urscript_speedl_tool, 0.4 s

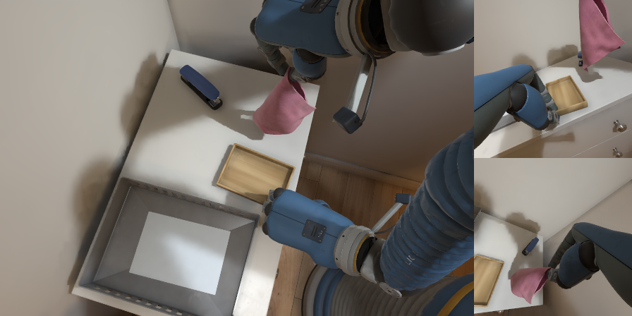R 99 514 340, 14 98 16, -76 1 65, 0, tips 25 63 197, 31 89 199, 11 72 102, -18 69 91. L 111 786 141, -12 95 30, 93 21 -30, 0, tips 26 -62 198, 30 -88 200, 11 -72 102, -19 -69 90. Camera 817, 0 95 31, 100 0 0

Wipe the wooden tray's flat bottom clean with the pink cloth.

speedl(in_tool([0.000, 0.000, 0.000, 0.00, 0.00, 0.00]), a=5) # right
rq_move(255) # right
set_thumb([0.000, 0.000, 0.000]) # right
set_index([0.000, 0.000, 0.000]) # right
set_middle([0.000, 0.000, 0.000]) # right
set_ring([0.000, 0.000, 0.000]) # right
speedl(in_tool([0.000, 0.000, 0.000, 0.00, 0.00, 0.00]), a=5) # left
rq_move(255) # left
set_thumb([0.000, 0.000, 0.000]) # left
set_index([0.000, 0.000, 0.000]) # left
set_middle([0.000, 0.000, 0.000]) # left
set_ring([0.000, 0.000, 0.000]) # left
